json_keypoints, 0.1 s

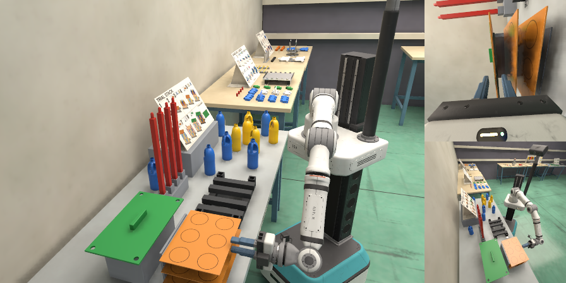R 725 265 142, 64 -77 0, 0 0 -100, 28. Base. Camera 1151 887 868, -45 -78 -43, -85 52 -5
{"arm": {"points": [648.3, 357.1, 142.8, 725.0, 264.7, 166.4, 724.8, 264.8, 118.1]}, "base": [0.0, 0.0, 0.000]}

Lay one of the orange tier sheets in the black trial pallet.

{"arm": {"points": [658.0, 345.7, 142.5, 734.8, 253.3, 166.1, 734.6, 253.4, 117.8]}}
